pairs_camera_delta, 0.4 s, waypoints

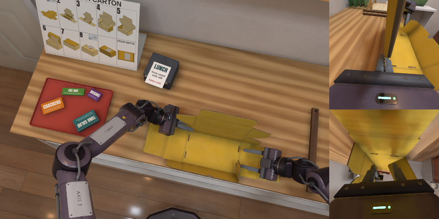R 307 186 1085, -72 -8 69, -21 97 -10, 50. L 101 72 1132, 88 32 35, -22 93 -31, 2. Base. Camera 2023, 0 -32 -95

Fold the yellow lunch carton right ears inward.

R: position x=+77 y=-17 z=+12 rotation rx=-7.1 ry=-1.4 rz=+0.6 | L: position x=+1 y=+0 z=+0 rotation rx=+0.4 ry=+0.1 rz=-0.1 grip=-2
